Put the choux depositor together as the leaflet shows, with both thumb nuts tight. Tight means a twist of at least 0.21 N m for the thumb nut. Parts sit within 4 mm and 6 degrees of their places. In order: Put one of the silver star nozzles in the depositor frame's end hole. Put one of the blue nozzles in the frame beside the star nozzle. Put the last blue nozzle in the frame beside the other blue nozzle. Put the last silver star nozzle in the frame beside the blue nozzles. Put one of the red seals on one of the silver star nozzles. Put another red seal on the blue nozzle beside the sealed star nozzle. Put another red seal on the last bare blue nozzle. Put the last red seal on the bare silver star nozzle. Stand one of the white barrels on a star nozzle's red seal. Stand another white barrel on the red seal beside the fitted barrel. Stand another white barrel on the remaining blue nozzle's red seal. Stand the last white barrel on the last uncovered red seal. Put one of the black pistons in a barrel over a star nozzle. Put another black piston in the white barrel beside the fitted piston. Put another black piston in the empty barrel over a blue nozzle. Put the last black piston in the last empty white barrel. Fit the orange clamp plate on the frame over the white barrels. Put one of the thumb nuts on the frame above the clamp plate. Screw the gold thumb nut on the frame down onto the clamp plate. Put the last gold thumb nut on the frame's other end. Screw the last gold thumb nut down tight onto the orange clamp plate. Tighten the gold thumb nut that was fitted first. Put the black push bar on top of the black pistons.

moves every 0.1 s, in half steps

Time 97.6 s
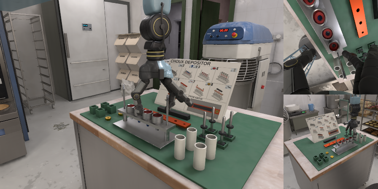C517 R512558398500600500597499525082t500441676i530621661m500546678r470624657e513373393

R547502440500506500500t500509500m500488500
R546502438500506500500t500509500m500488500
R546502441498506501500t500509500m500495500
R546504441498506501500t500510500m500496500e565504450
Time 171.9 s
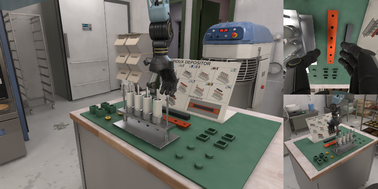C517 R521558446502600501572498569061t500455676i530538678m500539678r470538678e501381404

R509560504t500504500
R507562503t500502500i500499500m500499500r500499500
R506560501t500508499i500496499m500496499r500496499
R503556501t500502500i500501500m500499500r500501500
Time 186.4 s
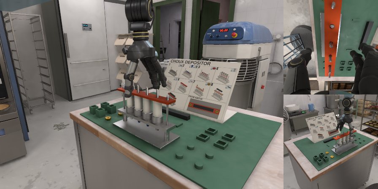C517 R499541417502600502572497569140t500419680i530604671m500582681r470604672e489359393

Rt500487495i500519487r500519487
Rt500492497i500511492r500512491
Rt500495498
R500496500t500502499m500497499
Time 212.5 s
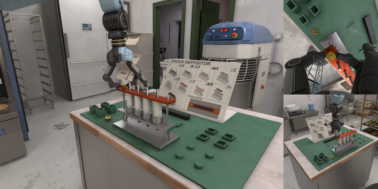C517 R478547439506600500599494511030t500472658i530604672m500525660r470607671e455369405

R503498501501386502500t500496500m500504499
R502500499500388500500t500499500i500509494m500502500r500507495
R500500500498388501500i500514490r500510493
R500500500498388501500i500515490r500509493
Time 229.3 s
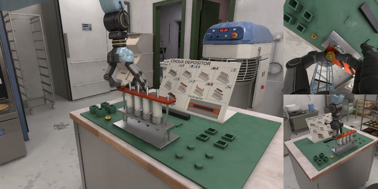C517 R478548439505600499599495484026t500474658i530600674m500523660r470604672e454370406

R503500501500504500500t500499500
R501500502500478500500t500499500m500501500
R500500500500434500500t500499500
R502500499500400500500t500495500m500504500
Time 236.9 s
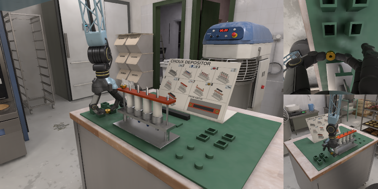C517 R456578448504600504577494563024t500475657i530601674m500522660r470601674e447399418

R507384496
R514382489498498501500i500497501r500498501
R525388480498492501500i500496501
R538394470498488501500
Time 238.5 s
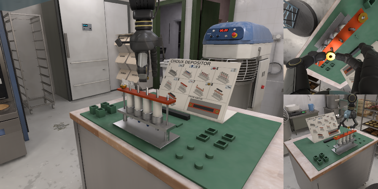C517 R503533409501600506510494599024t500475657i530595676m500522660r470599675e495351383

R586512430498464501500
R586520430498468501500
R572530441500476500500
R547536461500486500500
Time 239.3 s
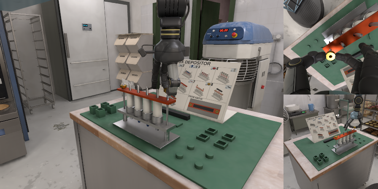C517 R521541395499600505488495599024t500475657i530595676m500522660r470599675e517357377

hold
hold
R500504500
R497508499502500499500
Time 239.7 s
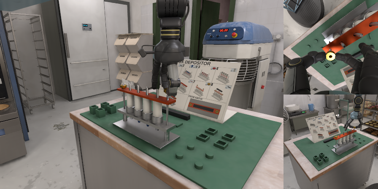C517 R521542395499600505488495599024t500475657i530595676m500522660r470599675e517357377

R497514499
R498518501
R502522499
R502520499
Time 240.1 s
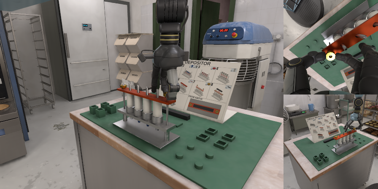C517 R521545395499600505488495599024t500475657i530595676m500522660r470599675e516361381

R500512500
hold
hold
R500498500500544500500
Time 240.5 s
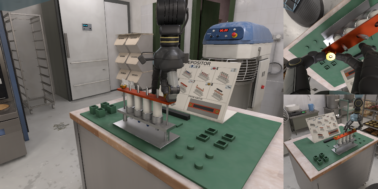C517 R521546395500600505489494599024t500475657i530595676m500522660r470599675e517362382

R500498500500588500500
R500498500500610500500t500506498m500488494r500499500
R500498500500612500500
R500498500500612500500
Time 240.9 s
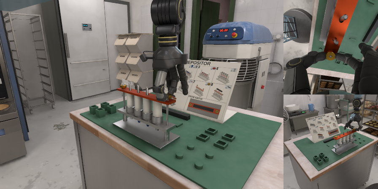C517 R521546395503600504562495579024t500475657i530595676m500522660r470598675e513362384

R500498500500612500500r500498501
R499498498500612500500
R499498498502612499500
R499498498502612499500
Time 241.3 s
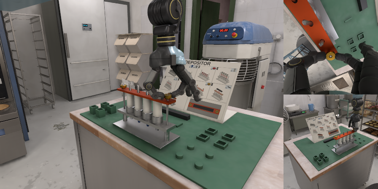C517 R521546395505600501599495510024t500475657i530595676m500522660r470596676e510362386

R499500498500604500500t500505498m500491496r500499500
R497500499500568500500t500502500m500497499
R500498500500530500500t500499500m500501500r500501500
R499498498500508500500
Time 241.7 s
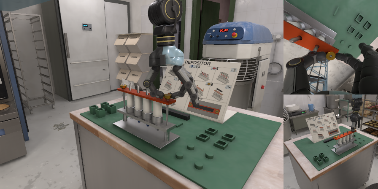C517 R521546395505600499595495469026t500474658i530595676m500524660r470596676e507362388

Rt500499500
R500500500500500500500t500499500m500500499
R500500500500500500500t500497500i500502499m500503500r500501499
Rt500494500m500505500
Rt500496500
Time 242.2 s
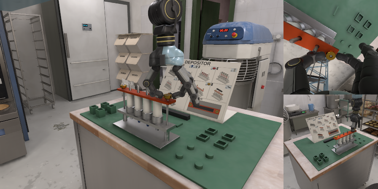C517 R521546395505600499595495468030t500472658i530595675m500526660r470597676e507362388

Ri500512494m500502500r500513493
R501500502500476500500i500519489r500517490
R501500502500432500500i500517490r500520487
R503500501500400500500i500513491r500513490
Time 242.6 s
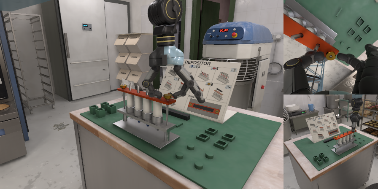C517 R521546395505600499598495479037t500469658i530609668m500529660r470610668e508362387

R503500501500388500500i500510493r500510492
R501500502500386500500i500508494r500506494
R500500500500386500500i500506495r500505496
R500500500500386500500
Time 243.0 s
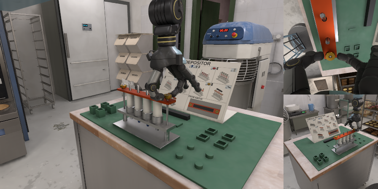C517 R521546395504600503577495563037t500469658i530622659m500529660r470623658e512362385

R500500500500386500500i500502498
R500500500500388500500t500504500m500496500
R500500500500388500500t500507500m500495500
R502498499500412500500t500510500m500495500
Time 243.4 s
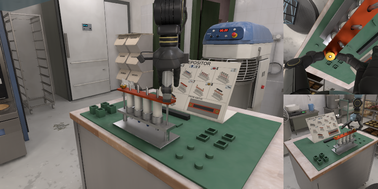C517 R521546395501600505518495598033t500470658i530624657m500527660r470625657e516362382

R502498499500454500500t500500501m500495500
Rt500496500m500495500
Rt500499499i500500501m500497499
Rt500504497i500496504m500494496r500497503
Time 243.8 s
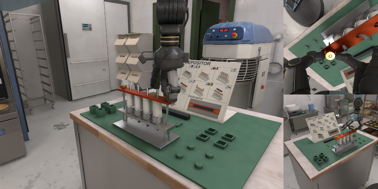C517 R521546395500600505487495599027t500472658i530625657m500522661r470625657e517362381

R499500498500510500500t500507497i500493506m500490495r500492506
R499500498500546500500i500493506m500490495r500491508
R499500498500584500500t500507497i500492506m500489495r500492506
R500500500500608500500i500492506m500489495r500492506
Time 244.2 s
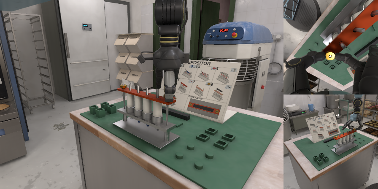C517 R521546395501600505507495600024t500474657i530618663m500521659r470617663e515362383

R500500500500614500500i500492506r500492506
R500498500500614500500t500507498i500492505r500492505
R498498501502612499500i500492505m500489495r500492505
R498500501502612499500i500492505r500495503
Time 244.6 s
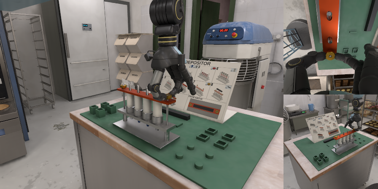C517 R521546395504600503576495565024t500474657i530608670m500521659r470607670e512362385

R499500503500614500500i500492504r500494503
R501500502500614500500
R501500502500606500500t500505498i500498501m500491496r500498501
R499500503500570500500t500502499i500503499m500497499r500502499
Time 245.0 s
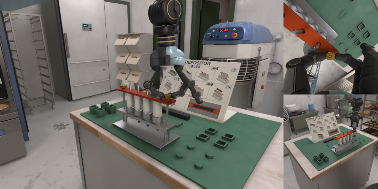C517 R521546395505600499598495483024t500474658i530599674m500521660r470601674e508362387

R499500503500532500500t500499500i500504498m500500501r500504498
R501500502499510498500m500501500
R501500502499496498500t500499500
R501500502500456500500t500499500m500501499
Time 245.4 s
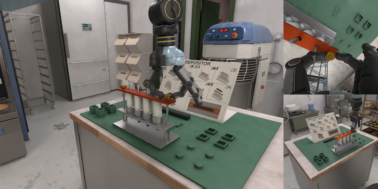C517 R521546395505600498595495469027t500473658i530603673m500523660r470604672e506362388

R500500500500414500500t500497500m500502499
R502500499500390500500t500495500i500507496m500505499r500507496
R500500500500386500500t500495500i500514491m500505500r500513491
R498500501500386500500t500497500i500516489r500513491
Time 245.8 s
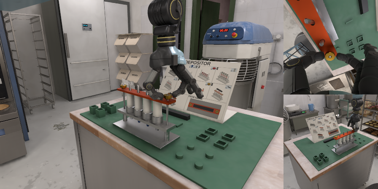C517 R521546395505600502593495537035t500469658i530610669m500527659r470610668e510362386

R500500500500386500500t500499500i500513490r500511492
R500498500500388500500t500501500i500508493r500509493
R499498498500388500500t500504500i500506495m500499500r500506495
R499500498500388500500t500506501m500495501
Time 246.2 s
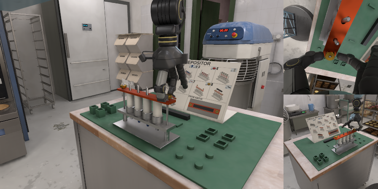C517 R521546395502600505537494593036t500469657i530623658m500529660r470623659e514362384

R499500498498394501500t500507501m500492501
R502500499498434501500t500504500m500495500
R501500502500478500500t500498500m500495500
R501500502500502500500t500499499m500497499
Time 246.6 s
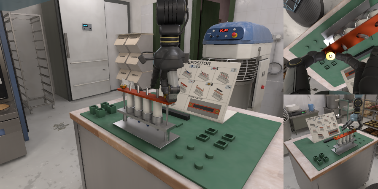C517 R521546395500600505488495599027t500474658i530625657m500523661r470624658e517362382

R500500500500514500500t500502498i500496503m500493497r500498502
R500500500500548500500t500506497i500492507m500490495r500494505
R500500500500586500500t500507497i500492506m500490495r500490508
R500500500500608500500t500508497i500492506m500488495r500491507
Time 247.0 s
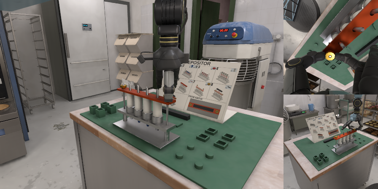C517 R521546395501600505519495598025t500473657i530619662m500521660r470618663e515362383

R500500500502612499500i500492506r500492506
R500498500502610499500i500492505r500492505
R500498500500610500500i500492505r500492505
R500500500500610500500i500492505r500493504
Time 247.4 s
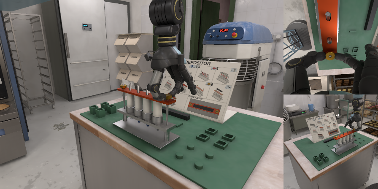C517 R521546395504600503583495555024t500474658i530608669m500521660r470608670e512362385

R500500500500610500500i500492505r500493504
R500500500500610500500i500492505r500494503
R499500503500602500500t500505498i500495502m500491496
R499500503500568500500t500502499i500502499m500497499r500502499
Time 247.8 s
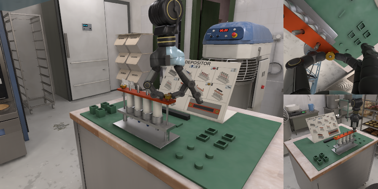C517 R521547395505600499599495490024t500474657i530600674m500521660r470601674e508362388

R499500503500530500500t500499500i500506497m500500501r500504498
R501500502499508498500m500500499r500504498
R501500502499496498500t500499500m500500499
R499500503500456500500t500499500m500501499
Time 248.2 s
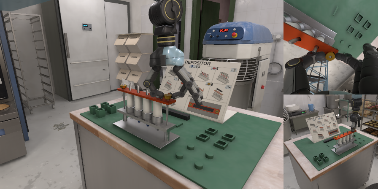C517 R521547395505600498595494469027t500472658i530606671m500523660r470604672e506363389

R500500500500412500500t500497500m500502500
R501500497500388500500t500495500i500506496m500506500r500507495
R499500498500386500500t500496500i500511492r500513491
R498498501500386500500i500512491m500504500r500515489
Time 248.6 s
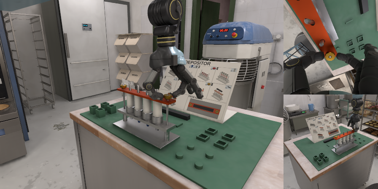C517 R521547395505600502593495537036t500469657i530610668m500528660r470610668e510362386

R500498500500386500500t500500501i500512491m500501500r500512491
R500500500500386500500i500509493r500508493
R499500498498388501500t500504501i500506494m500498500r500506495
R500500500498388501500t500506500m500494500
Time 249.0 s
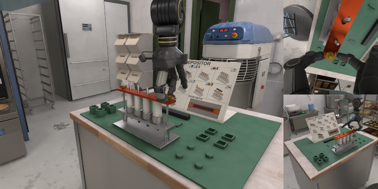C517 R521546395502600505537495593036t500469658i530623658m500529660r470623658e514362384

R502500499500396500500
R502500499501434502500m500495500
R500500500t500498500m500495500
R499500503500502500500t500499499m500498499r500499501
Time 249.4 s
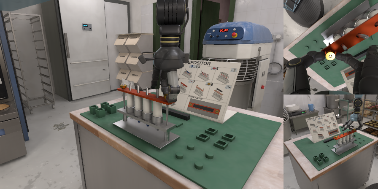C517 R521546395499600505488495599028t500473658i530619662m500524661r470625656e517362381

R500500500500514500500t500502498i500503498m500494497r500495504
R500500500500548500500t500506497i500499501m500491495r500493506
R500500500500586500500t500507497i500495504m500490495r500493506
R500500500500608500500t500508497i500491507m500489495r500492506
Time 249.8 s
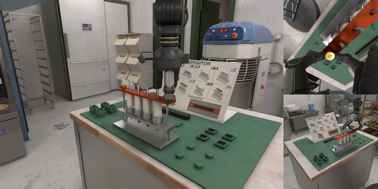C517 R521547395501600505519495598025t500473657i530619662m500521659r470619662e516362383

R498500501500610500500i500491506m500490496r500492506
R500498500500610500500t500508497i500494505m500490496r500492506
R500498500500610500500i500494504r500492505
R498500501500610500500i500492505r500492505
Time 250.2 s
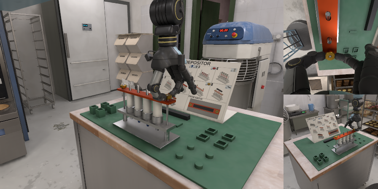C517 R521547395504600503577495564024t500473657i530610669m500521659r470611668e512362385

R499500503499610498500i500494504r500492505
R499500503499610498500m500489495r500492505
R499500503500604500500t500505498m500492497r500495503
R499500503502570499500t500502499i500500499m500497499r500501499
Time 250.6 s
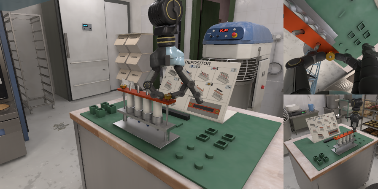C517 R521547395505600499599495491024t500474657i530604673m500521660r470601674e508363388

R501498502500530500500t500499500i500501499m500499500r500505497
R501498502500508500500t500499500m500500499
R499500503500496500500t500499500m500501500
R500500500499456498500t500499500
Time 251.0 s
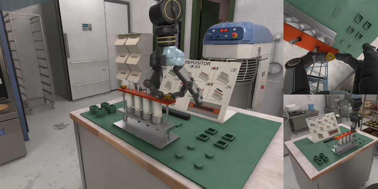C517 R521547395505600499595495469027t500473657i530604672m500523660r470605671e507363388

R500500500499414498500t500496500m500502500
R497500499500390500500t500494501i500507496m500506500r500507496
R499500498500386500500t500495500i500513491r500513491
R502500499498386501500t500498500i500512491r500513490
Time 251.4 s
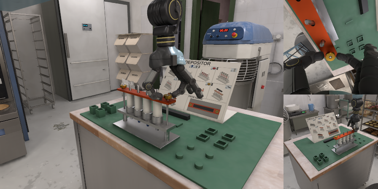C517 R521547395505600502593494537036t500468658i530612668m500527660r470611668e510362386

R500500500500386500500t500501500i500506495m500501500r500511491
R498500501500386500500i500506495r500508493
R499500498500386500500t500504501i500511490m500498500r500506495
R502500499498388501500t500506500m500495500
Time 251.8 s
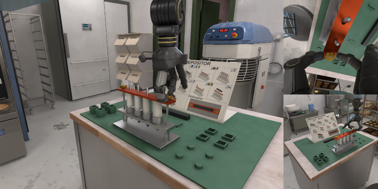C517 R521547396503600505537494593036t500469658i530615665m500528660r470623658e514362384

R500500500498396501500t500509500m500495500
R500500500500432500500t500504500m500495500
Rt500497500m500495500
Rm500495500
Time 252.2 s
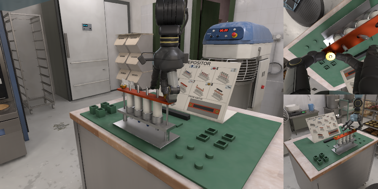C517 R521547395500600505486495599027t500473658i530619662m500523660r470625657e516362382

Rt500501498i500505496m500497498r500499501
Rt500506497i500501499m500493496r500494505
Rt500508497i500497503m500490495r500493506
R500498500500524500500i500493506r500492506
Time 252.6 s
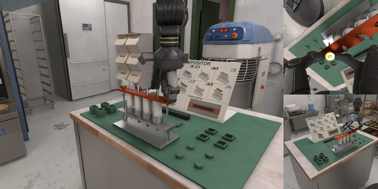C517 R521547395500600505488495599025t500473657i530619662m500521659r470622659e516362382

R500498500501566502500t500508498i500493505m500489495r500492506
R500498500501600502500i500493505r500492506
R502498499500612500500t500508497i500496503r500492505
R500498500500612500500m500489495r500492505
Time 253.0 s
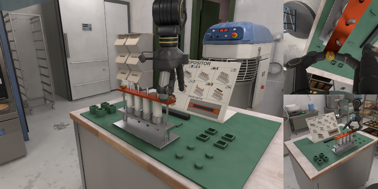C517 R521547395502600505545495589024t500474658i530607671m500521660r470611667e515362383

R500500500500612500500i500501499r500492505
R500500500500612500500r500492505
R500498500500612500500r500492505
R500498500500610500500i500497502r500492504
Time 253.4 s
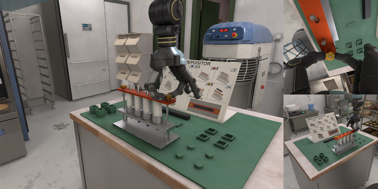C517 R521547395505600502595495529024t500474658i530608670m500521660r470601673e511362386

R500500500500610500500i500495503
R501500502500588500500t500504499i500498501m500494498r500499500
R499498503499548498500t500499500i500502499m500499500r500504498
R499498503499516498500m500501500
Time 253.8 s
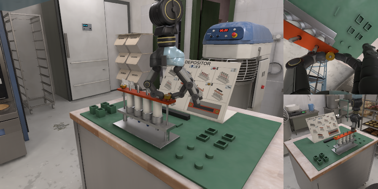C517 R521547395505600499596495472024t500474658i530604672m500521660r470597675e508363388

R501500502500504500500
R500500500500476500500t500499500m500500499
R500500500500432500500t500498499i500501499m500500499
R499500498500398500500t500494500i500502498m500505499r500502499
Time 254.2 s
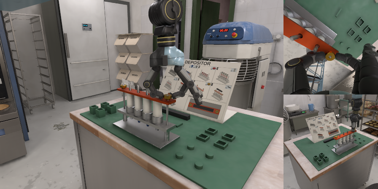C517 R522547395505600500599495487028t500472658i530608670m500523660r470600674e508362387

R499500498500386500500i500510493m500507500r500513492
R500500500500386500500t500497500i500511492m500506500r500516490
R500500500500386500500t500501500m500502500r500516489
R498500501500386500500i500513490r500512491
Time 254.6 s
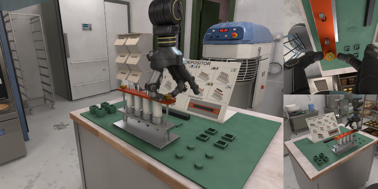C517 R521547395504600503584495555038t500468658i530613667m500529660r470613666e513362385

R499500498500386500500r500508493
R502500499500388500500t500505500i500509492m500497500r500506495
R500500500500388500500t500507500m500494500
R500500500500412500500t500509500i500503497m500491500
